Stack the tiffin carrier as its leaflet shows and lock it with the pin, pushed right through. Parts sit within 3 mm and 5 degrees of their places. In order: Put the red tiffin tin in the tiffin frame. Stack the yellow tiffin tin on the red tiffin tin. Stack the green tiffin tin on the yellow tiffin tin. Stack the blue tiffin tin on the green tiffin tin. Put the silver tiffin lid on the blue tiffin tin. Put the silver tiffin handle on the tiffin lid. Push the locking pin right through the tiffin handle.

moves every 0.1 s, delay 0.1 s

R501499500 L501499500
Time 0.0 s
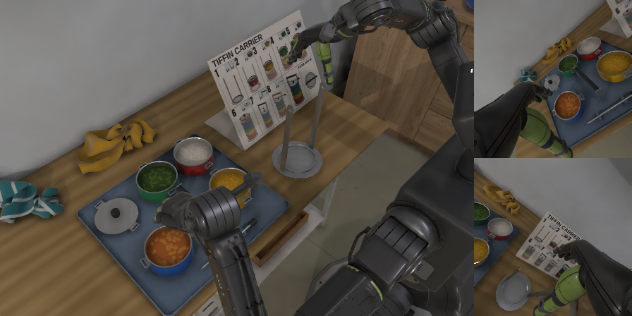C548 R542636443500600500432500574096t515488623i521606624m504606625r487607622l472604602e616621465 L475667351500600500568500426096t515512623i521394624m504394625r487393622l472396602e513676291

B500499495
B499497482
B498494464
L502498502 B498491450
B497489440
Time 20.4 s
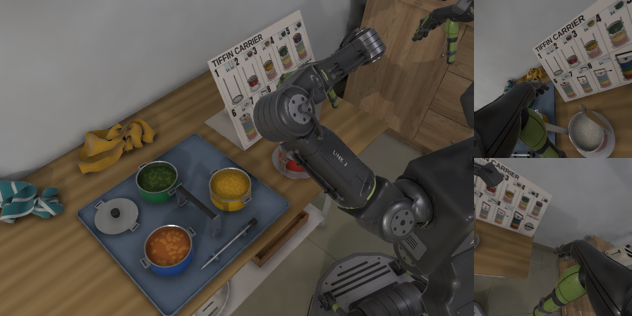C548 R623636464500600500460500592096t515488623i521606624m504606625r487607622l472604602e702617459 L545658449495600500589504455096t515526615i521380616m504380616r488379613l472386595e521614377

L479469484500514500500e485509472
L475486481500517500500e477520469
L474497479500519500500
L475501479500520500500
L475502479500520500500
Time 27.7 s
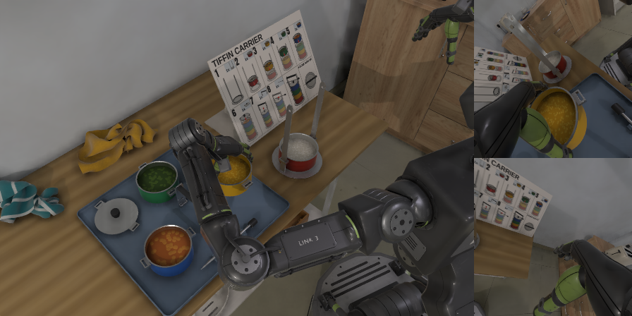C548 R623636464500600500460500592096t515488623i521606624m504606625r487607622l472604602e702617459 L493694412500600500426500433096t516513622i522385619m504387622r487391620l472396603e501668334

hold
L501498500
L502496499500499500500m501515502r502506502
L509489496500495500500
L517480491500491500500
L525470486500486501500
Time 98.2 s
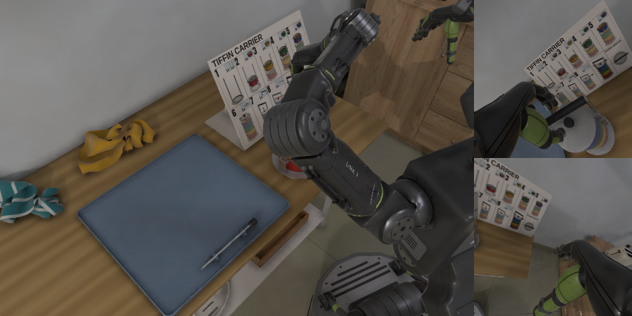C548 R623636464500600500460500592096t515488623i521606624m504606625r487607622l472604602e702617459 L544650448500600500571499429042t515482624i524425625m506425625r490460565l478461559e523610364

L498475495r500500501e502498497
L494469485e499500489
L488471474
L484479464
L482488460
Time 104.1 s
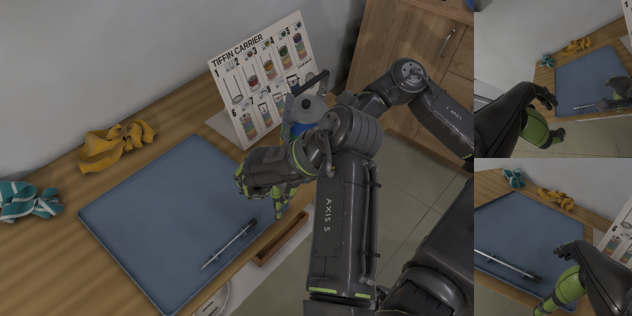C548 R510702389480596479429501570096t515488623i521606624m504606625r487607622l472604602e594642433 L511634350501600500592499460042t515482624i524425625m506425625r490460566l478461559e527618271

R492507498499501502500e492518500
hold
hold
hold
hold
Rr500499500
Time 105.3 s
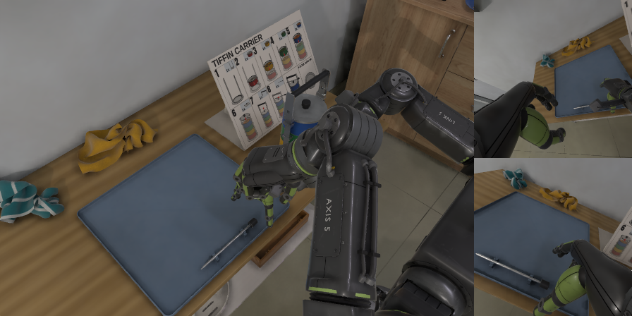C548 R507704389478595478429500571096t515488623i523606624m506606625r489540576l479539579e592646433 L512634350501600500592499460042t515482624i524425625m506425625r490460566l478461559e527618271

Rr500500498l500500491
R501501500t500505501i501492501m500494500r500500497l500501494
R501510500t500512501i501485501m500488500e497513502
R502520500500499500500t500513501i500486501m500488500e496524505
R502524500t500513500i500489500m500488500e496530506
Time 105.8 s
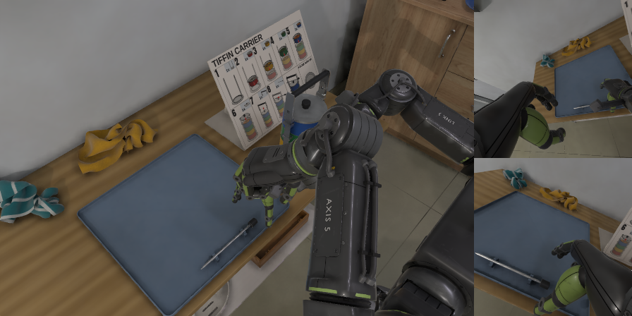C548 R507707388478595478429500571085t515496624i524594626m506598625r490540567l479539560e591651434 L512634350501600500592499460042t515482624i524425625m506425625r490460566l478461559e527618271

R502523500t500512500i500489500m500488500e496529504
R502520500t500513500i500489500m500488500e497528503
R501516500t500513500i500489500m500488500e498525502
R501509500t500511500i500488500m500488500e499516501
Rt500510500i500489500m501488500e499507500
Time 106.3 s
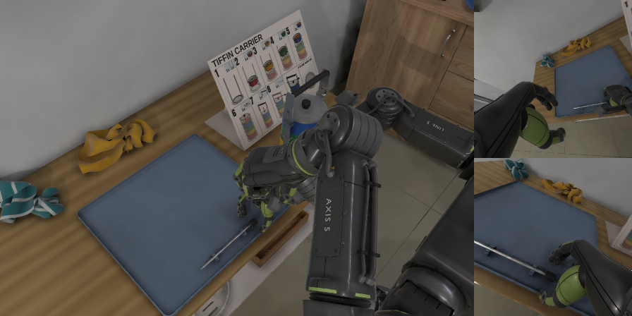C548 R508718388478595478429500570049t515514624i524577626m506579625r490540566l479539559e590664436 L512634350501600500592499460042t515482624i524425625m506425625r490460566l478461559e527618271

Rt499510500i500494500m501493500
Rt499497500i500496500m500495500
Rt500502499i500497499m500499499
Rt500511498i499494498m499495498r500500497l500500498
Rt501519496i499490497m500492497l501500497
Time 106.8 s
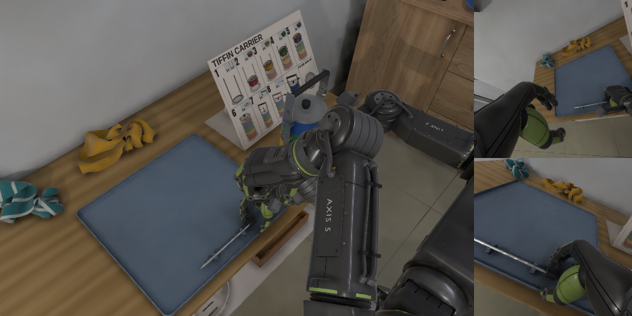C548 R508718388479595478429500570036t516517624i524567625m506569625r490540566l479539559e590665436 L512634350501600500592499460042t515482624i524425625m506425625r490460566l478461559e527618271

Rt501521496i499491498m500491498r500500497
Rt501519496r500500497l501501497
Rr500500497
Rr500500497l500500498
Rr500500497l500500498
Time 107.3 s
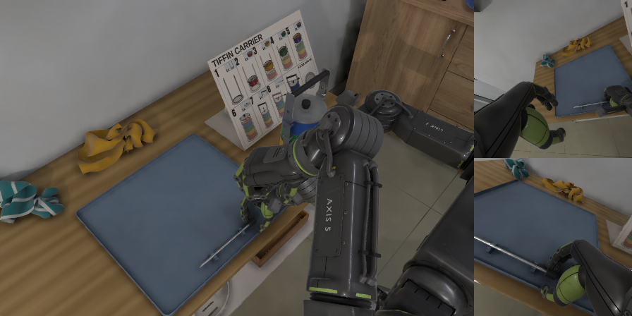C548 R508718388479595477429501570030t516520624i524564625m506565624r490540561l479540555e590665436 L512634350501600500592499460042t515482624i524425625m506425625r490460566l478461559e527618271

Rl500500498
Rr500501497l500501498
Rl500501498
hold
Rr499501499l500501499
hold
Rr499501499
Rr500502499
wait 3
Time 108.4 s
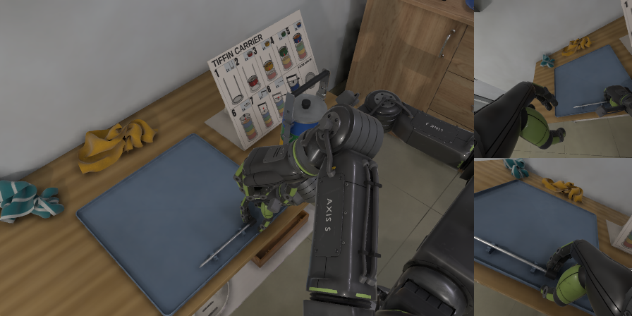C548 R508718388479595477429501570030t516520624i524564625m506565624r490543556l478542551e590665436 L512634350501600500592499460042t515482624i524425625m506425625r490460566l478461559e527618271

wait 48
Rt500516497i499494499m499497499r500501499l500500499
hold
R500500501t501517496i499493498m500496498
R501493501e500502500
R501485501t501516497i499494498m500497499
R501475500t501517496i499492498m500493498r500500501l500500501
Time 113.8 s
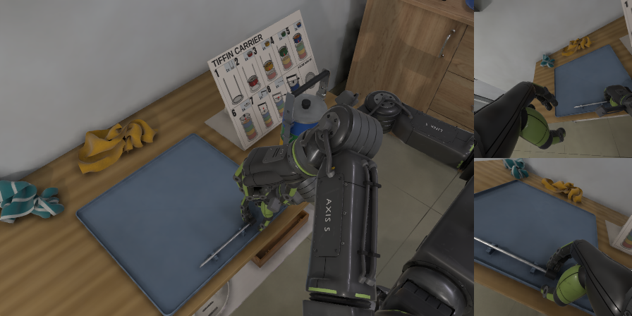C548 R508715388479595478429500570013t516532622i523559623m506562623r490544555l478542550e590665437 L511635350501600500592499460042t515482624i524425625m506425625r490460566l478461559e527618271

R501471500t499494503i501508502m500505503r500496511l501497509
R501476500
R501484500r500498508
R501491500r500500502
Ri500501500m500501500r500500501l500500501
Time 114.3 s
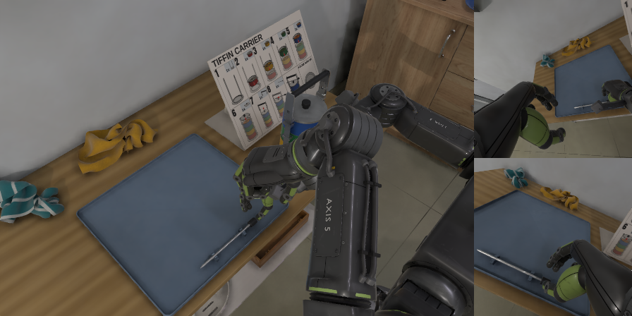C548 R508705388478595478429500570025t515527625i524567625m506567626r490540566l479539559e591659436 L512634350501600500592499460042t515482624i524425625m506425625r490460566l478461559e527618271

hold
R501499500
hold
R501498501
R501497501
R501497501500501500500
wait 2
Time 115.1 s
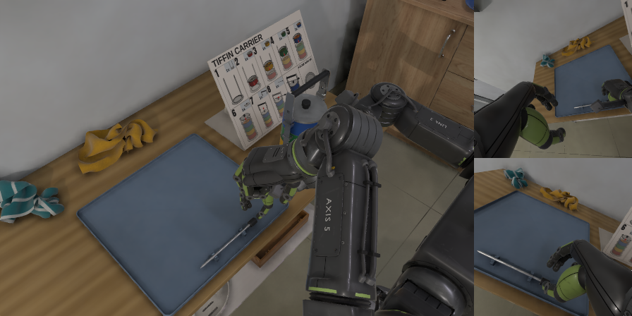C548 R508704389478595478429500571026t515526625i524567625m506567626r490540566l478539560e591659436 L512634350501600500592499460042t515482624i524425625m506425625r490460566l478461559e527618271

R500509501
R500519501
R501523501
R501521501
R501519501
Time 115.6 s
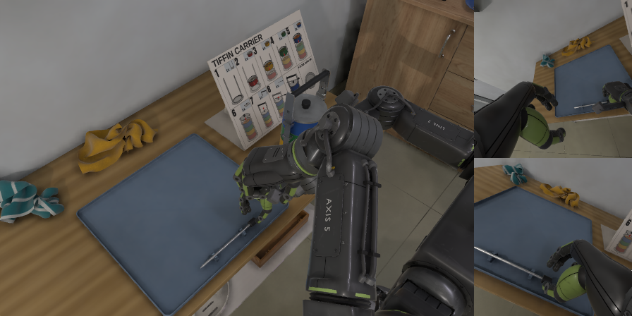C548 R508712389478595478429500571026t515526625i524567625m506567626r490540566l478539560e590664437 L512634350501600500592499460042t515482624i524425625m506425625r490460566l478461559e527618271

R500515500e499517500
R501509500e499515500
hold
hold
hold
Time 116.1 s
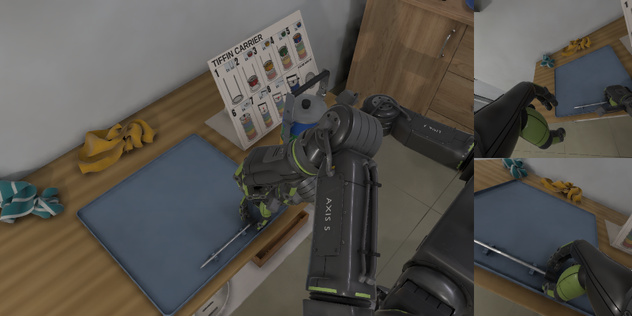C548 R507718389478595478429500571026t515526625i524567625m506567626r490540566l478539560e590668437 L512634350501600500592499460042t515482624i524425625m506425625r490460566l478461559e527617271

Rt500506500i500495500m500494500
hold
Rt500506500i500495500m500494500
Rt500506500i500495500m500494500
Rt500501499i500495500m500499499
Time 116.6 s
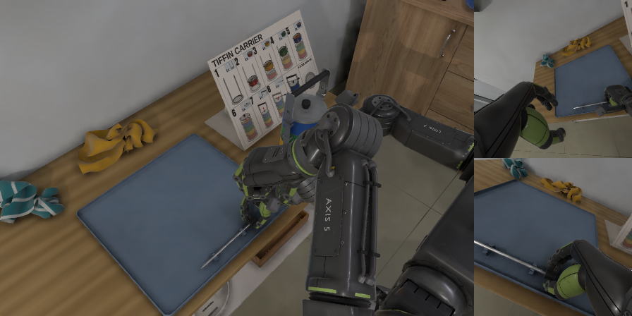C548 R507718389478595478429500571016t515531625i524562625m506562626r490540566l478539560e590668437 L512634350501600500592499460042t515482624i524425625m506425625r490460566l478461559e527617271

Rt500503499i500499500m500498499
Rt500511496i499497498m500495497r500501499l500500499
Rt501519494i498494497m499492496r500500497l501500497
Rt502522492i498491496m499489495
Rt502521493r500500497l501501497
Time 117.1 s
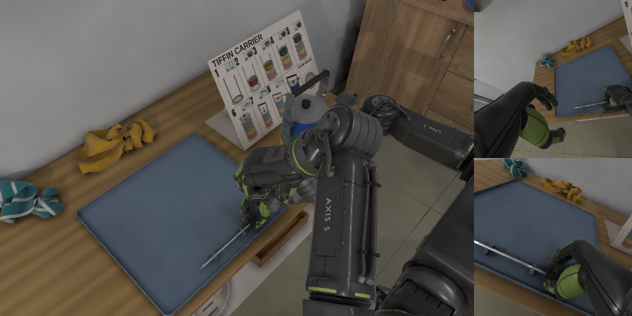C548 R507718389478595478429500571013t515533624i523561625m506561625r490540564l479539558e590668437 L512634350501600500592499460042t515482624i524425625m506425625r490460566l478461559e527617271

Rr500500497l501501497
R501497500t502520493i499491497m500490496r500500497
R501490500r500500497l500500498
R501482501r500500497l500500498
R501473501
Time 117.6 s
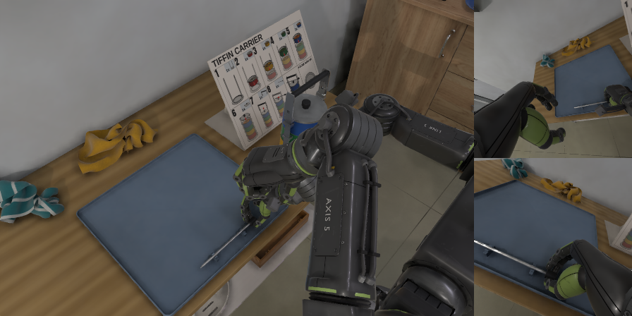C548 R507715389478595478429500571012t515533624i524561625m507560625r490540560l479540554e590666437 L512634350501600500592499460042t515482624i524425625m506425625r490460566l478461559e527617271

R502469501r500501498l500501498
R501472501
R501481500
R501490500r499501499l500501499
hold
